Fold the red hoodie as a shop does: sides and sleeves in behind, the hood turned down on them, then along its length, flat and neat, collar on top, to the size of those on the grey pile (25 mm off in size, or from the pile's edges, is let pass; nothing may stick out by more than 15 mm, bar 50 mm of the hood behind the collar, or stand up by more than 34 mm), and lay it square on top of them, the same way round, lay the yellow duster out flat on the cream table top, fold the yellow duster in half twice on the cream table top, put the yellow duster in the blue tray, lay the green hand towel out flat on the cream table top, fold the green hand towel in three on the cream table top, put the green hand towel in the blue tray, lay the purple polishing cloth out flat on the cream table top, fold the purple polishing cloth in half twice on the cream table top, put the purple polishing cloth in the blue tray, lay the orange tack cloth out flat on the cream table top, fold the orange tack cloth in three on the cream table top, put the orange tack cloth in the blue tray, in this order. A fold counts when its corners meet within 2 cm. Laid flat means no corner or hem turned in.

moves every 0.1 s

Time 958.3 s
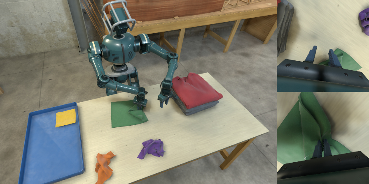C544 R504782483492600503594508468007e437702484 L551746463500600500422500438041e570687536

hold
hold
hold
hold
R496494501499500498500
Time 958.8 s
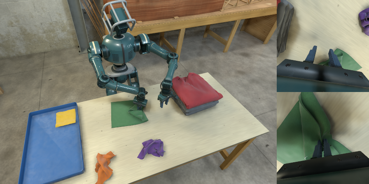C544 R504782483492600503594508468007e437702484 L551746463500600500422500438041e570687536

R494486502498500496500
R495481503498501495500
R495481503499501495500
R497488502499500497500
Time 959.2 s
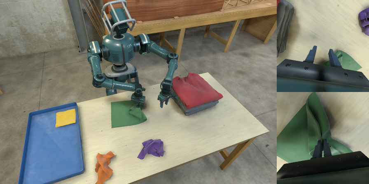C544 R501775484500600500594500467007e430697480 L551746463500600500422500438041e570687536

hold
R501499500
hold
hold
hold
